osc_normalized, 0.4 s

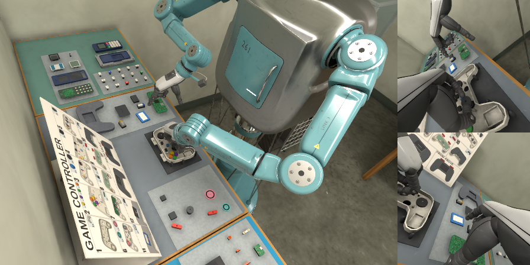R 329 -161 68, 0 1 -100, 95 -31 0, 72, tips 15 -12 123, 15 105 124, 6 44 74. L 381 11 33, -2 3 -100, -11 99 3, 7, tips 17 -30 107, 18 -62 108, 6 -43 70. Base. Camera 687 462 756, -44 -49 -76, -84 52 15

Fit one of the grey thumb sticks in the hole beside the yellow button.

[0.000, 0.000, 0.000, 0.000, 0.000, 0.000, -0.50, 0.000, 0.000, 0.000, 0.000, 0.000, 0.000, 0.000, 0.000, 0.000, 0.005, 0.002, 0.000, 0.028, 0.160, 0.000, 0.90, 0.000, 0.000, 0.000, 0.000, 0.000, 0.000, 0.000, 0.000, 0.000, 0.000, 0.000, 0.000]
